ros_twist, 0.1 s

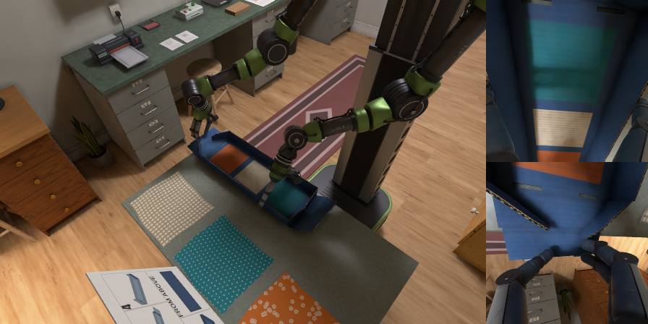R 545 -499 46, 27 2 -96, 94 23 27, 41, tips 0 -30 145, 12 29 147, -12 28 147. L 522 -61 32, 1 -1 -100, 100 5 1, 126, tips 0 102 127, 12 -105 127, -12 -102 129. Base. Camera 1009 341 950, -41 -50 -77, -72 69 -7

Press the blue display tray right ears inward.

right_twist: {linear: {x: 0.001, y: 0.003, z: -0.005}, angular: {x: 0.00, y: 0.00, z: 0.00}}
right_gripper: {position: 0.042}
right_thumb: {thumb_x: 0.000, thumb_y: 0.000, thumb_z: 0.000}
right_index: {index_x: 0.000, index_y: 0.000, index_z: 0.000}
right_middle: {middle_x: 0.000, middle_y: 0.000, middle_z: 0.000}
left_twist: {linear: {x: 0.000, y: 0.000, z: 0.000}, angular: {x: 0.00, y: 0.00, z: 0.00}}
left_gripper: {position: 0.126}
left_thumb: {thumb_x: 0.000, thumb_y: 0.000, thumb_z: 0.000}
left_index: {index_x: 0.000, index_y: 0.000, index_z: 0.000}
left_middle: {middle_x: 0.000, middle_y: 0.000, middle_z: 0.000}
cmd_vel: {linear: {x: 0.000, y: 0.000}, angular: {z: 0.00}}
